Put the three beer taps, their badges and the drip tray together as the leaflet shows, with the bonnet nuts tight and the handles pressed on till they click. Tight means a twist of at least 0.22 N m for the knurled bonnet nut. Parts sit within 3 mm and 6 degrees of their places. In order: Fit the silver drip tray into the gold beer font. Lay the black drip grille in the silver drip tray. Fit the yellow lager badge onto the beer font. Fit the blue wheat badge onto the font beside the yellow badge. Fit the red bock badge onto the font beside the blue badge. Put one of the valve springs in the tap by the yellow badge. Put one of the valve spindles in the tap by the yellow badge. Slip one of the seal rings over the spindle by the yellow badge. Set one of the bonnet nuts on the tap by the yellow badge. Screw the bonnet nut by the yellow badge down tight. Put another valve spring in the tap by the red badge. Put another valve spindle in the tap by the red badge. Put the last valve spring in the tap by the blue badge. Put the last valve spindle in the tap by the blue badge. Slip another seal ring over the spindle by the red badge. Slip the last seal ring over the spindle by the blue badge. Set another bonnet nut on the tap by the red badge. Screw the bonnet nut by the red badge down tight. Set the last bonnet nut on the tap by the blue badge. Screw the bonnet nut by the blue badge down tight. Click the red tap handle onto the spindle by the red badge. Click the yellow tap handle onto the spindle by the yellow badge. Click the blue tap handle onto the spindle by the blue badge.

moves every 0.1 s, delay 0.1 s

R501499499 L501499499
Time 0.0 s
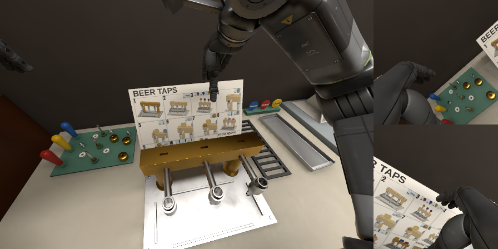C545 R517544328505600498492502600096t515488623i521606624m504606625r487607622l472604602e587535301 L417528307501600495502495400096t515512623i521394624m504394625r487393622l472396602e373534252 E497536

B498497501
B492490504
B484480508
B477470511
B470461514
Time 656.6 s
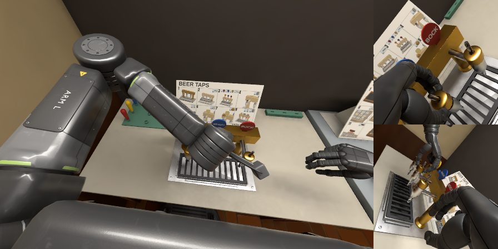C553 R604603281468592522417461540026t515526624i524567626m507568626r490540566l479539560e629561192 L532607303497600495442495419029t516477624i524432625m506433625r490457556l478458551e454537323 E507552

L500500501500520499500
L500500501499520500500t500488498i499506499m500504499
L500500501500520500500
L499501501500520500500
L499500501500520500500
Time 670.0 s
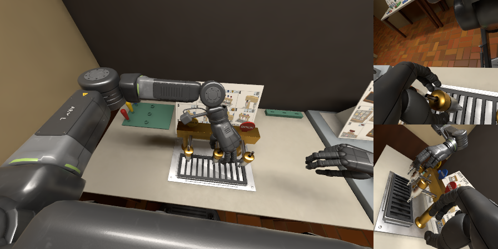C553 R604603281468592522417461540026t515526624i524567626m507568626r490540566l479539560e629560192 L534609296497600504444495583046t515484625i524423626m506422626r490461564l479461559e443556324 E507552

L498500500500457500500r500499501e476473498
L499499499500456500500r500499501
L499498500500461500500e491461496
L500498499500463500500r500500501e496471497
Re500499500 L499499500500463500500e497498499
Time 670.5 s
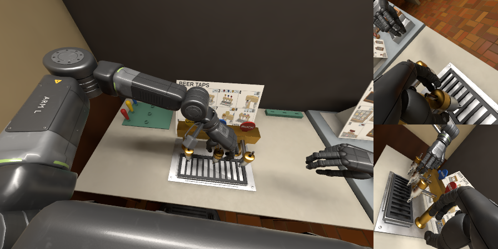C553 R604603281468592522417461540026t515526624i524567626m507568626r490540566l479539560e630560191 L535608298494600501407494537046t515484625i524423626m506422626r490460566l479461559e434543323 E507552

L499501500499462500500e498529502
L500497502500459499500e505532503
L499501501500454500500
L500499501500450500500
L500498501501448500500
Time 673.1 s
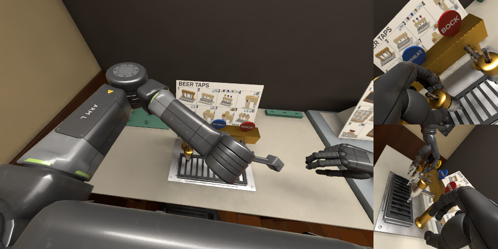C553 R604603281468592522417461540026t515526624i524567626m507568626r490540566l479539560e629561191 L530609302499600494476494403030t516476624i524431626m507431626r490460565l479461558e464552323 E507552

L499499500500530499500t500490498r500500497l501499497
L499499500499533500500r500500497
L499499499500533500500t500489498r500500497l500500498
L499499499500533499500i499509498r500500497l500500498e467494501
L499499499500533499500l500500498
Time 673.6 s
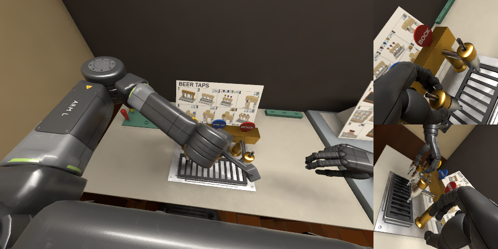C553 R604603281468592522417461540026t515526624i524567626m507568626r490540566l479539560e629561191 L532609302496600496431494428030t515476624i524431626m507431626r490460560l479460554e450549324 E507552

L499499499500533500500m499506498r500499497l500499498
L498499499499533500500
L498499499499533499500
L498499500499533499500r499499499l500499499e482489497
Re500497499 L499499500500533499500
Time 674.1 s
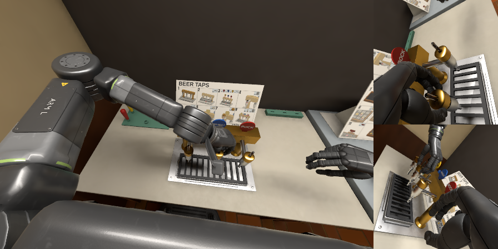C553 R604603281468592522417461540026t515526624i524567626m507568626r490540566l479539560e629561191 L534608301495600498403494475030t515476624i524432626m505431626r490459557l479459552e436546324 E507552

L499499500500533500500
L499499500500533500500r500499499
L499500501499533499500e500507501
L498499501499533499500
L498499500500534500500
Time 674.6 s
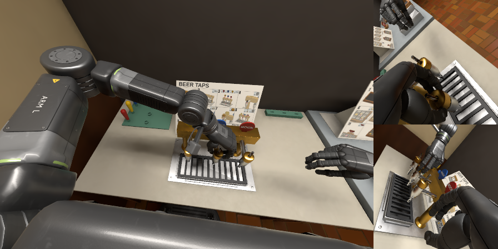C553 R604604281468592522417461540026t515526624i524567626m507568626r490540566l479539560e629561192 L535609299494600501403494525029t515476624i524432626m505432626r490458556l478458551e433542323 E507552

L499499500500533500500
L499499500500533500500
L499499500500534499500
L499499500500531499500
L499499500500523500500e519506501
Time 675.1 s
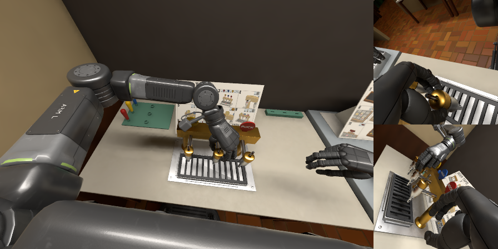C553 R604603281468592522417461540026t515526624i524567626m507568626r490540566l479539560e629561191 L534608296496600503436495577029t515476624i524432626m505432626r490458556l478458551e439553324 E507552

L499499500500515500500
hold
L498499500500502500500
hold
hold
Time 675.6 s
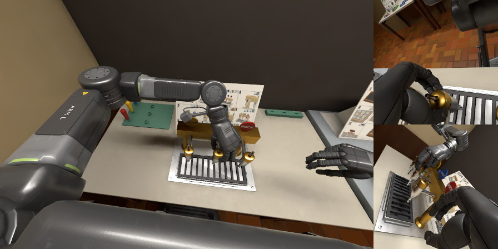C553 R604603281468592522417461540026t515526624i524567626m507568626r490540566l479539560e629561191 L534608296497600504451495587029t515476624i524432626m505432626r490458556l478458551e444555324 E507552

Lt501491498i499506499m501504499r500499500
Lt500497499i500502499m500502499
Lt500501500i500499500m500499500r500501500
Lt500501500i500499500r500501500
Lt500502500i500498500m500498500
Lt500502500i500498500m500498500
Lt500505500i500494500m500495500r500500501l500500501
Lt500505500i500492500m500493500r500500503l500501501
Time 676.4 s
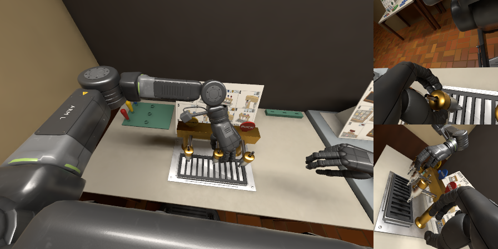C553 R604603281468592522417461540026t515526624i524567626m507568626r490540566l479539560e629561191 L534608296497600504450495587036t514479624i524429626m506429626r490458556l478458551e444555325 E507552

Li500494500r500501503l501502505
Lr500501507l500501503
Lm501499500l500501502
Lt501500500l500500502
Lr500500502
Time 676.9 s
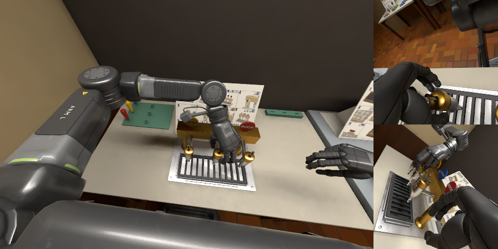C553 R604603281468592522417461540026t515526624i524567626m507568626r490540566l479539560e629561191 L534608296497600504450495587047t514484624i524422626m506422626r490460564l478460555e444555325 E507552

L499500500500492500500r500500502
L499500500500482500500l500500502
L499500501500468500500e479485499
Re500497499 L499499501500458500500i500501500
L499498500500456500500l501500501e482462496
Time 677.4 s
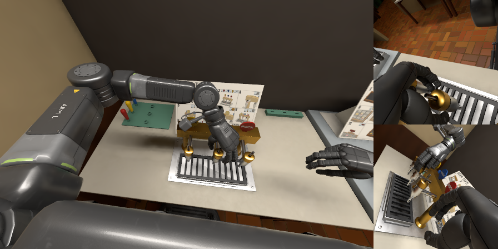C553 R604603281468592522417461540026t515526624i524567626m507568626r490540566l479539560e629561191 L535609297495600503427494568047t515484624i524422626m507422626r490460566l478460558e439552324 E507552

L499497499500460499500
L499499499500464499500
L499500500500465500500l500501501e497494498
L499500500499464500500e497520502
L499499501499461500500e501539504
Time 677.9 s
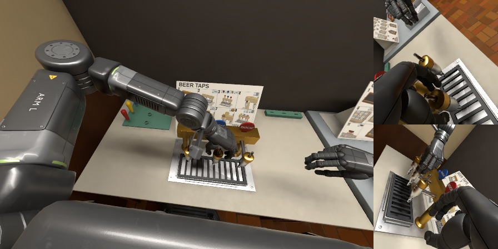C553 R604604281468592522417461540026t515526624i524567626m507568626r490540566l479539560e629560192 L534609299494600500401494510046t515484624i524423626m507422626r490460566l479461559e434539323 E507552

L499498502500456500500
L500499501501451500500
L501498501501448500500
L501499500500448500500
L499500500500447501500
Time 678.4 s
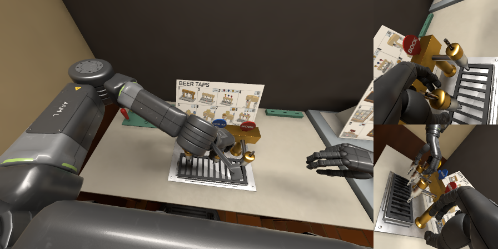C553 R604603281468592522417461540026t515526624i524567626m507568626r490540566l479539560e629561191 L533608302497600495423494437046t515484624i524423626m507422626r490460566l479461560e442550325 E507552

L498500501501451501500e554502495
L499499500501466501500e540493495
L499500501501480501500e525490496
L498501501500487501500
L498500501500488501500
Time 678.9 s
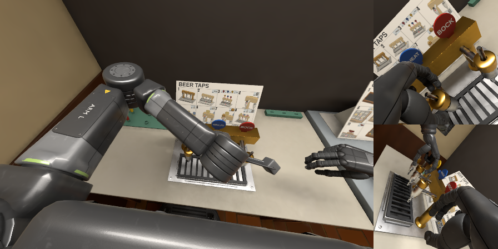C553 R604604281468592522417461540026t515526624i524567626m507568626r490540566l479539560e629561192 L530609303500600495472495404046t515484624i524423626m507422626r490460566l479461560e461552324 E507552

L499500500500491501500
hold
hold
hold
Li500502500m500501500
Lt500495500i500507500m500506500
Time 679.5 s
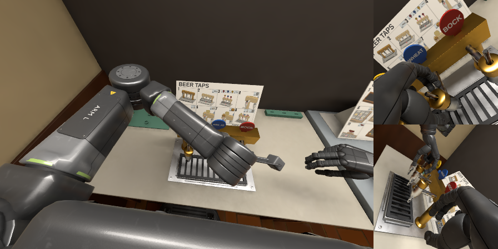C553 R604604281468592522417461540026t515526624i524567626m507568626r490540566l479539560e629561192 L530609302500600495482495402046t515484624i524423626m507422626r490460566l479461560e465553323 E507552

hold
Lt500495500i499507500m500506500
Lt500496500m500506500
Lt500496500i500502499m500506499
Lt500496500i500501499m500501499
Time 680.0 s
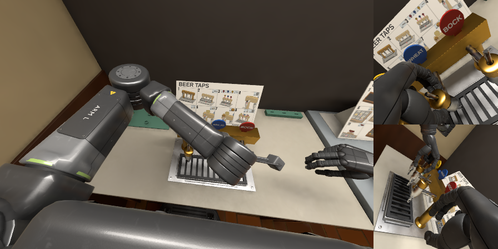C553 R604604281468592522417461540026t515526624i524567626m507568626r490540566l479539560e629561192 L530609302499600495482495402033t515478624i524430626m507430626r490460566l479461560e465553323 E507552

Lt500499500i500504499m500502499
Lt500495499i499506499m500504499r500500499l500500499
Lt500491498i499508499m499507498r500500497l501500497
Lt500489497i499509498m499508497
L499499500499504500500m500507498r500500497l501499497
L499499500499509500500t501490498r500500497l501500497
L499499500500518499500r500500497l500500498
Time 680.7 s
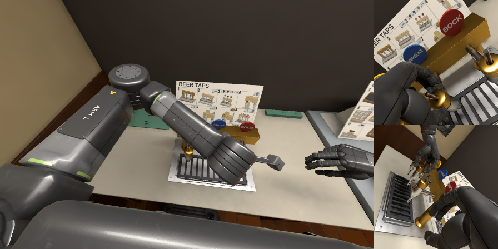C553 R604604281468592522417461540026t515526624i524567626m507568626r490540566l479539560e629561192 L530609302499600494481494402030t515476624i524431626m506431625r490460563l479461557e464552323 E507552

L499499499500526499500r500500497l500500498e477490504
L499499499500531500500
L499499500500533500500r500499497l500499498
L499499499500533500500
L498499499500533499500
